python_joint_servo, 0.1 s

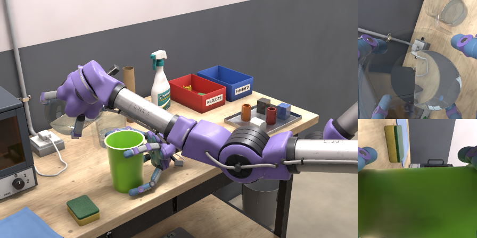R joints 30 -5 64 93 -57 -23, 822 -1 988, 64 77 -5, 57 -42 71, 172, tips 0 -96 179, 97 0 179, 0 96 179, -95 0 179. L joints 70 -6 40 55 -78 54, 941 25 1182, 59 -59 -55, -79 -56 -25, 149, tips 0 84 178, 75 -3 178, 1 -85 179, -84 -1 179. Camera 260 1030 1709, 30 -84 -44, -94 -33 -1
right.servo_j([0.520, -0.089, 1.111, 1.629, -0.989, -0.393])
right.gripper.move(0.172)
right.move_thumb(0.000, -0.096, 0.179)
right.move_index(0.097, 0.000, 0.179)
right.move_middle(0.000, 0.096, 0.179)
right.move_ring(-0.095, 0.000, 0.179)
left.servo_j([1.224, -0.111, 0.702, 0.963, -1.359, 0.944])
left.gripper.move(0.149)
left.move_thumb(0.000, 0.084, 0.178)
left.move_index(0.075, -0.003, 0.178)
left.move_middle(0.001, -0.085, 0.179)
left.move_ring(-0.084, -0.001, 0.179)

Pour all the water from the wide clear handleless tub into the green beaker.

right.move_index(0.096, 0.000, 0.179)
right.move_ring(-0.096, 0.000, 0.179)
left.servo_j([1.223, -0.111, 0.706, 0.963, -1.361, 0.945])
left.gripper.move(0.135)
left.move_thumb(0.000, 0.057, 0.177)
left.move_index(0.043, 0.000, 0.174)
left.move_middle(0.000, -0.043, 0.174)
left.move_ring(-0.043, 0.000, 0.174)
